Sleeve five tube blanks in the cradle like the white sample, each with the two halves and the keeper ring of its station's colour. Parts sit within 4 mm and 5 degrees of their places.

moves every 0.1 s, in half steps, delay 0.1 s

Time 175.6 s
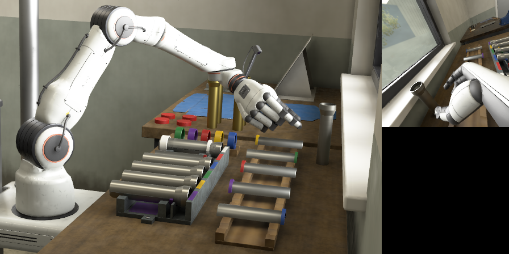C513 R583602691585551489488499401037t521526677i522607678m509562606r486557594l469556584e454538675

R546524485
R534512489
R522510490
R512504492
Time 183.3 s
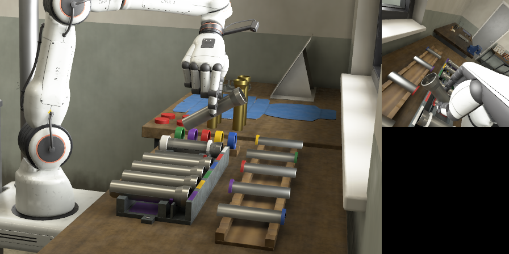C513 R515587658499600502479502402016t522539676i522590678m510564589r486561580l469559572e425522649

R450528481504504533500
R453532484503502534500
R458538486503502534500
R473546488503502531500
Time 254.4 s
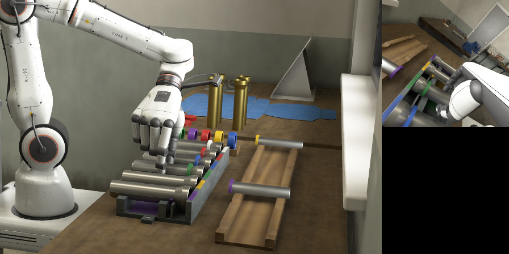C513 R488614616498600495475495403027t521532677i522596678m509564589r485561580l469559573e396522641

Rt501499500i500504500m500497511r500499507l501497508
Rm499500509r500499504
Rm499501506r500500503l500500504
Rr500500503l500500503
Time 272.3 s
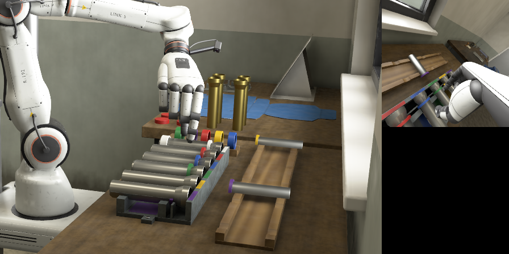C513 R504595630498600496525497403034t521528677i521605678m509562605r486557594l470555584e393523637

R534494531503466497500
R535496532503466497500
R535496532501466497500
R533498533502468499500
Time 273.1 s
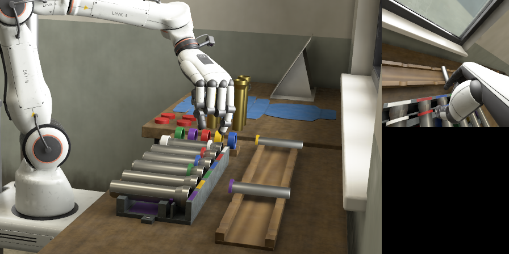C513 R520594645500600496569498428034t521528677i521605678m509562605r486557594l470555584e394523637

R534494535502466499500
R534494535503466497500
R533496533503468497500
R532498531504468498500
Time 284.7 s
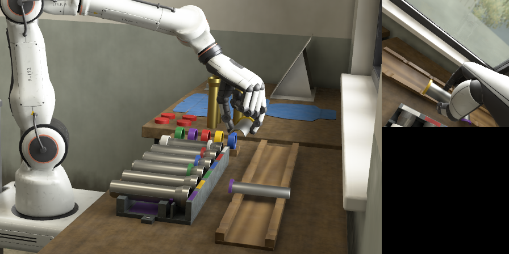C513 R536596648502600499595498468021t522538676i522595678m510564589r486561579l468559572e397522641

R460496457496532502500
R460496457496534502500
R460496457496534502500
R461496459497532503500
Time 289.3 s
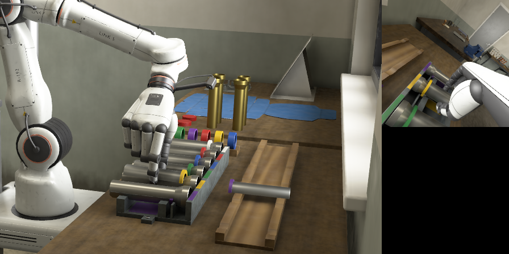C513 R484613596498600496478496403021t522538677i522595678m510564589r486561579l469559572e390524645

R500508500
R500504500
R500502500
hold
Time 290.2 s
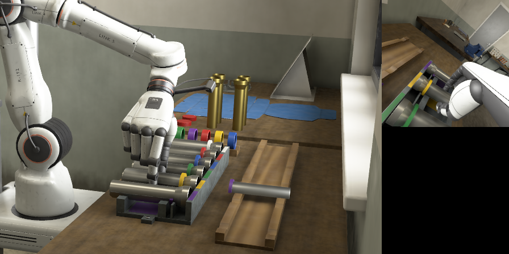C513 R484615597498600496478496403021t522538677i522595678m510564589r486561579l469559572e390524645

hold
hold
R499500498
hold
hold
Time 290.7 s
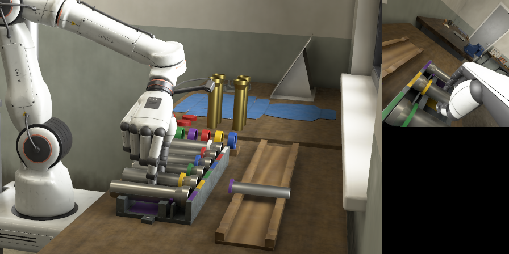C513 R484615597498600496478496403020t522538677i522595678m510564589r486561579l469559572e390524645

Rt500511497i501489497
Rt500504499i500496499
Rt500499500i500501500
Rt500499500i500501500
Rt500498500i500502500
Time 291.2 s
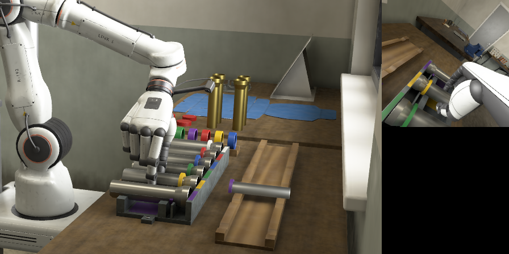C513 R484615597498600496478496403023t522536677i521597678m510564589r486561579l469559572e389524645

Rt500498500i500502500
Rt500495500i500505500m500499503r500499502l500499502
Ri500503500m500499508r500500505
Rm499499508r500499506l501497507
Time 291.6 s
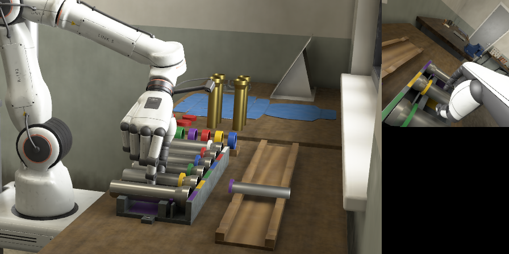C513 R484615597498600496478496403029t522532677i521601678m510563593r486560582l468558574e389524645

Rm499500509r500495506l501499504
Rm500500503r500496506l501498507
Rm500500503r500499507l501499506
Rm500500503l501499505
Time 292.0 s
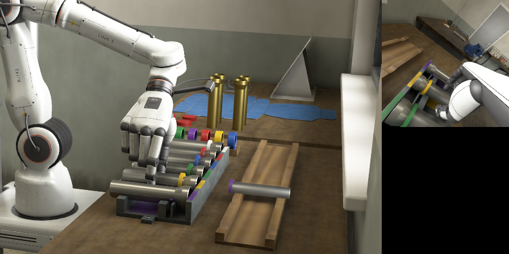C513 R484615597498600496478496403030t522531677i521602678m509563600r486557591l469556582e389524645

Rr500500503
Rm500500503r500500501l500500501
hold
Rm500500502
hold
R500494500
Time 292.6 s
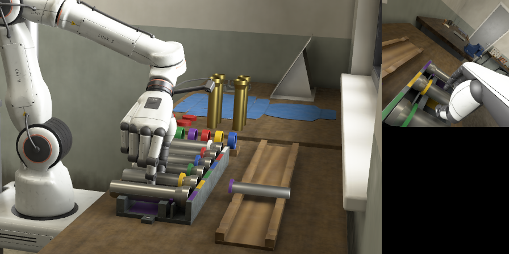C513 R484615597498600496478496403030t522531677i521602678m509562604r486557594l469555584e389524645

R500486500m500500501
R499476498
R501472497
R499482498
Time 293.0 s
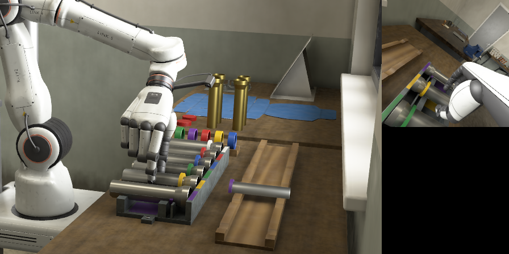C513 R484610597498600496478496403030t522531677i521602678m509562605r486557594l469555584e388524646

hold
R500500500
hold
R502498499t500497500i500503500
R505488497500498500500i500504500
R510478498500496500500
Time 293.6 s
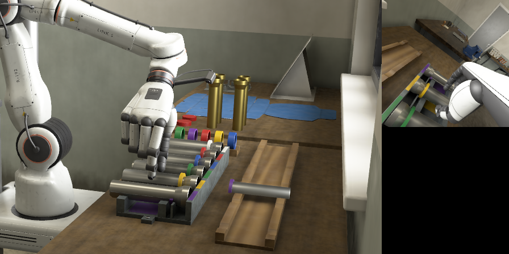C513 R484609596498600496478495402033t522529677i522604678m509562605r486557594l469555584e388524646

R516470497500492500500
R526464495501486502500
R537468494501478502500
R545476492502472499500
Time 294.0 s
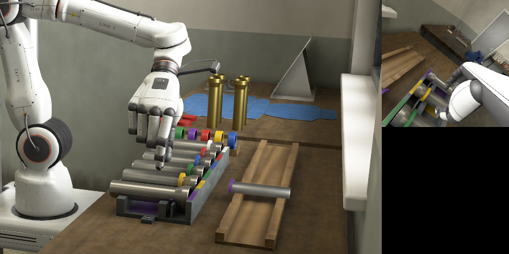C513 R490602595497600496489496401034t522528677i521606678m509562605r486557594l469555584e389524646

R550482494502470499500
R555482495502468499500
R553486495501466497500
R550488494501466497500
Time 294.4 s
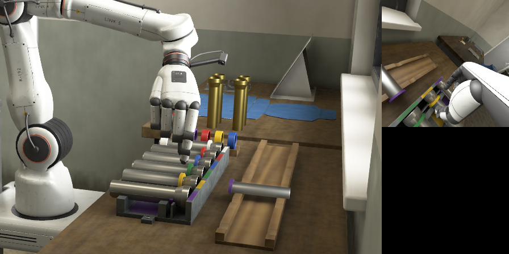C513 R502598594497600497513498401034t522528677i521606678m509562605r486557594l469555584e393523646

R547490496501466497500
R543490498501466497500
R538490500501466497500
R532492503501466497500
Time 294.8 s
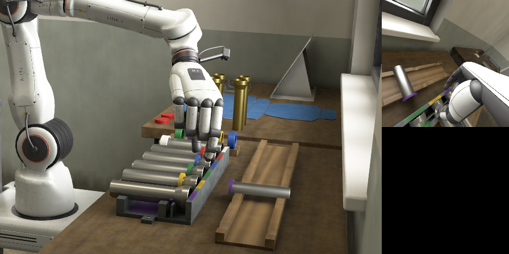C513 R512596594497600498538499408035t522528677i521606678m509562605r486557594l469555584e395523646

R528494503501466497500
R525496502501466497500
R522498501501466497500
R520498500500466496500
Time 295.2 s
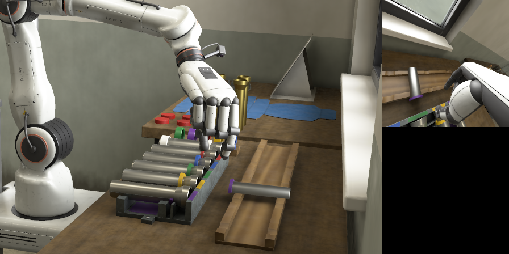C513 R518595594497600498561500421035t522528677i521606678m509562605r486557594l469555584e395523648

R518498501500466496500
R518498501501468497500
R521498502501468497500
R521498502501466497500
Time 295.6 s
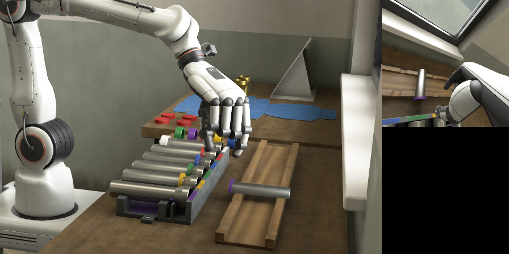C513 R523595594499600497579499439035t522528677i521606678m509562605r486557594l469555584e396523649

R519498502501466497500
R518500501501468497500
R518500501501468497500
R516500501501466497500
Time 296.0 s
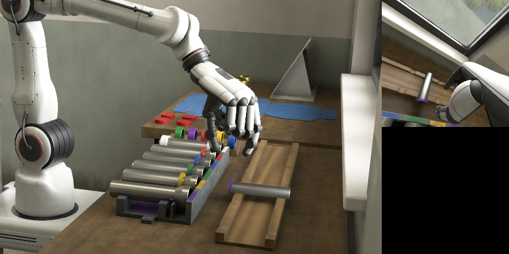C513 R528595595500600497592499461035t522528677i521606678m509562605r486557594l469555584e400522649

R514500502502466499500
R514502502502468499500
R515502504502468499500
R512504503502466499500
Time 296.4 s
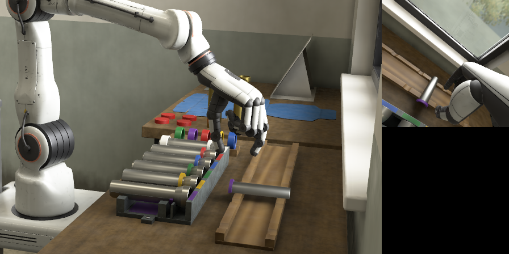C513 R531595596500600497599499486035t522528677i521606678m509562605r486557594l469555584e405521647

R514502502501466497500
R514502502501466497500
R513502505502468499500
R513502505503468501500
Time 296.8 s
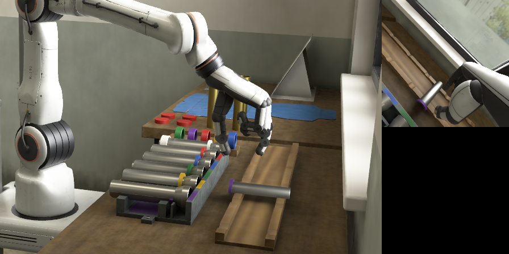C513 R535596597502600497599499512035t522528677i521606678m509562605r486557594l469555584e412521643

R511502504502468499500
R510504502502468499500
R510504502502466499500
R510504502503466501500
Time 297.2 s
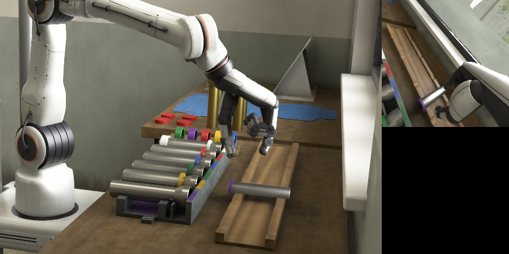C513 R538597598502600498593499537035t522528677i521606678m509562605r486557594l469555584e420521638

R508504503503466501500
R508504503500468500500
R508504503500468500500
R508506503503468501500
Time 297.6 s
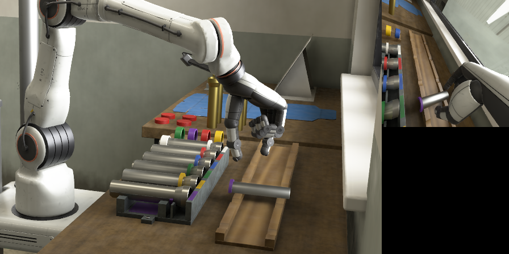C513 R540597599503600498580499559035t522528677i521606678m509562605r486557594l469555584e428523632

R508508503503468501500
R508506503501466502500
R506506504501466502500
R507510506501468502500
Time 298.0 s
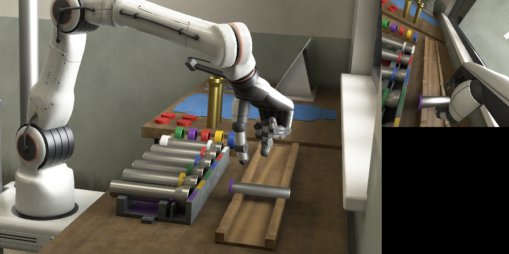C513 R542599600503600499562499578035t522528677i521606678m509562605r486557594l469555584e437526627

R507512506500468500500
R507510506500466500500
R509512505501466502500
R508516503501468502500
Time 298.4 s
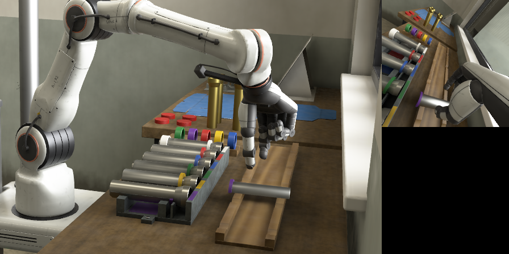C513 R544602601503600500540499592035t522528677i521606678m509562605r486557594l469555584e445530622

R505524502501470502500
R504530505501472502500
R503540503501484502500
R500546500501494502500
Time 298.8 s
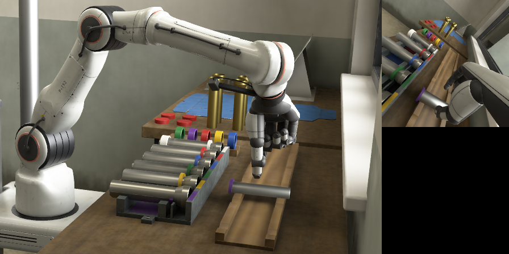C513 R545609602502600501522499598035t522528677i521606678m509562605r486557594l469555584e453534619

R497540499
R497530499
R498512501
R496502502
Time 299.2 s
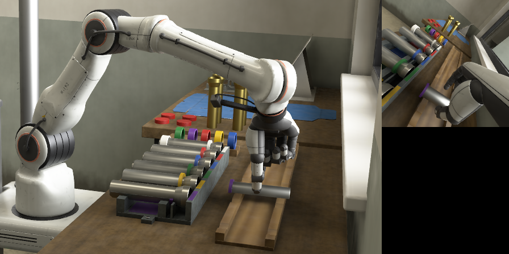C513 R545616602502600501521498598035t522528677i521606678m509562605r486557594l469555584e454536618

hold
hold
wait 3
R499500498
R499504498
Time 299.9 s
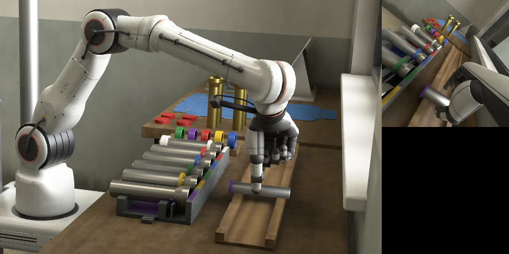C513 R545616602502600501521498598035t522528677i521606678m509562605r486557594l469555584e454535618

R500506500499500498500
R498506501
R498508501
R499510498
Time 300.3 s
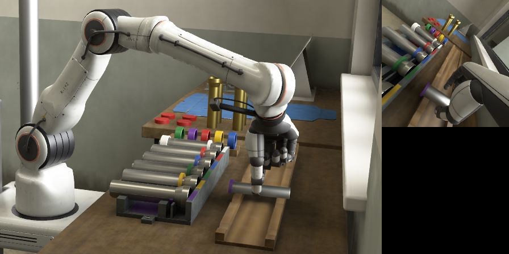C513 R545618602503600501521499598035t522528677i521606678m509562605r486557594l469555584e454535618

R499510498
R498508501
R498508501
R498506501
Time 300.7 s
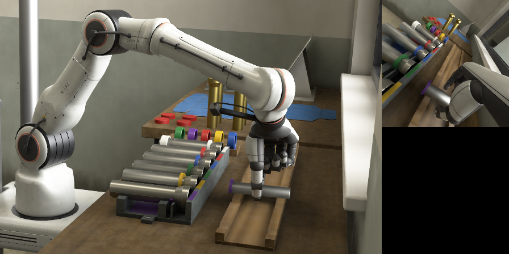C513 R545620602503600501521499598035t522528677i521606678m509562605r486557594l469555584e454536617

R498506501
R496506502
hold
hold
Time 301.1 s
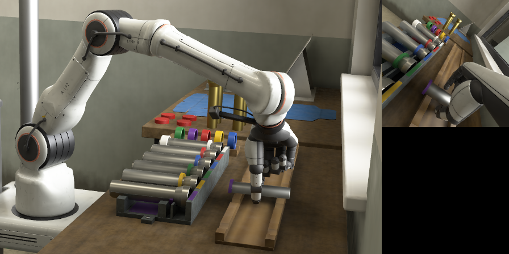C513 R545622602503600501521499598035t522528677i521606678m509562605r486557594l469555584e454536617

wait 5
Rt500505500i500497500
Rt500506500i500496500
Rt500506500i500496500
Rt500505500i500496500
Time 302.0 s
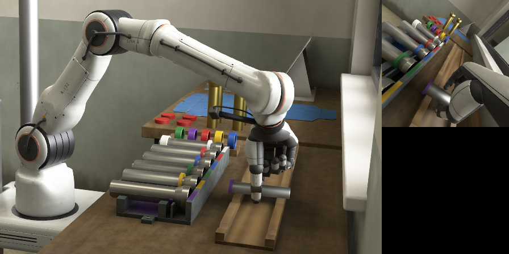C513 R545621602503600501521499598028t522533677i522603678m509562605r486557594l469555584e454536617

Rt500504500i500496500
Rt500499500i500496500
Ri500496500
Ri500496500
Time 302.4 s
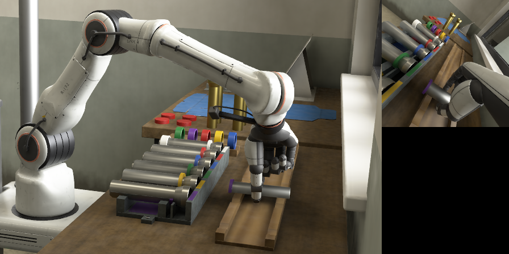C513 R545621602503600501521499598024t522535677i522598678m509562605r486557594l469555584e454536617

Ri500495500
Rt500503499i500498499
Rt500508498i500495498m500500498r500500498l501500498
Rt501514497i501490497m500499495r500500496l501501496
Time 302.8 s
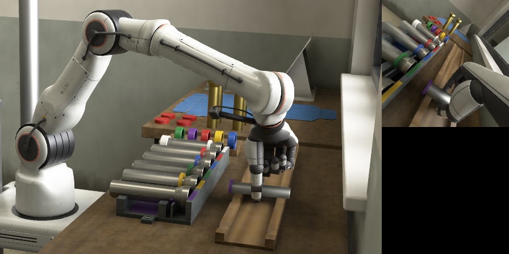C513 R545622602503600501521499598022t522535676i522595677m509562605r486557593l470555584e454536617

Rt501515497i501487497r500500496
Rm500500495r500500496l501501496
Rm500500495r500500496l501501497
Ri502487497m500500496r500501496l500501497
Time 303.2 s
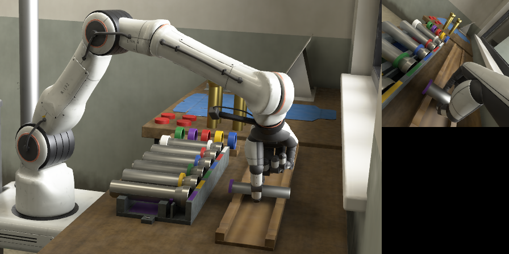C513 R545622602503600501521499598020t521537676i522595677m509562598r486557587l470557579e454536617

Rt501513497m500500496r500501496l500501497
Rm500500496r500501496l500501497
Rm500500496r500501496l500501497
Rm500501496r499501497l500501497
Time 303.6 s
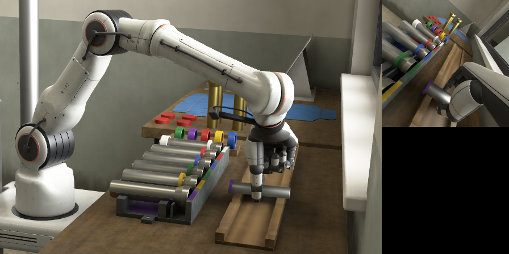C513 R545622602503600501521499598020t522537676i522595677m509562593r486558582l470558575e454536617

hold
Rm500502498r499502498
hold
hold
R498486501
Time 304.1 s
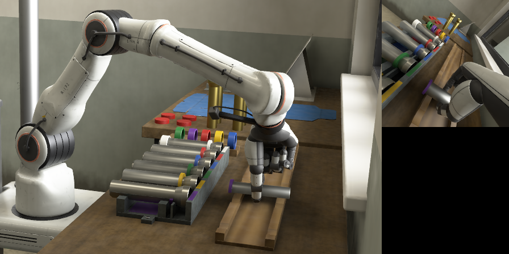C513 R545622602503600501521499598021t522537676i522595677m509564589r485560580l469559573e454536617

R498474501
R500464500
R499456498
R496446495500506500500
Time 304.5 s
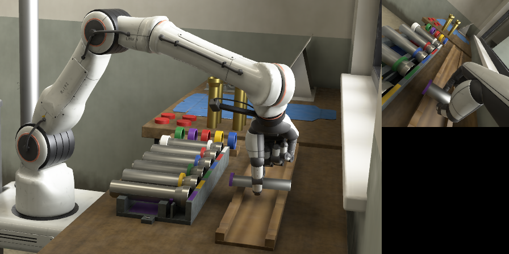C513 R545615602503600501521499598021t522537676i522595677m509564589r485560580l469559573e454535618

R490440493500516500500
R489450494500524500500
R489466494500528500500
R490478493500532500500
